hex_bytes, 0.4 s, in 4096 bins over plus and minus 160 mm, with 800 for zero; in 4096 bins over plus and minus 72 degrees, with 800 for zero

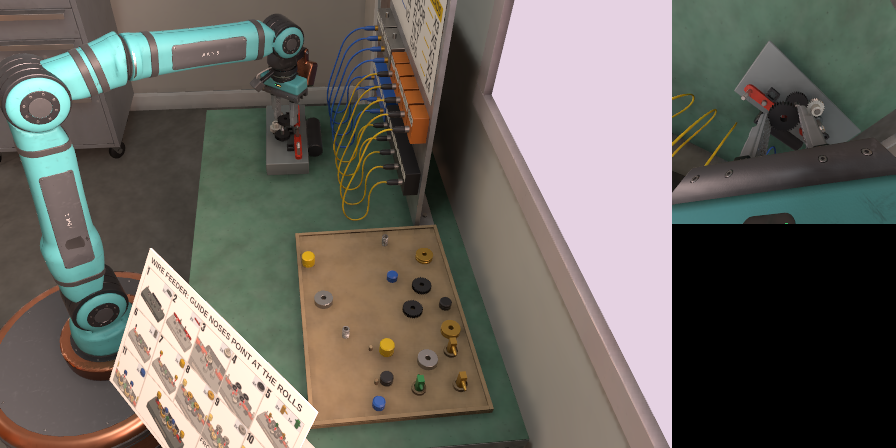R -114 888 1267, 0 100 -1, -86 0 51, 39. Base. Camera 1018, 1 71 70, 100 -2 0

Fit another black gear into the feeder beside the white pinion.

5B3A1F87F7FE7F8808BC0800800800
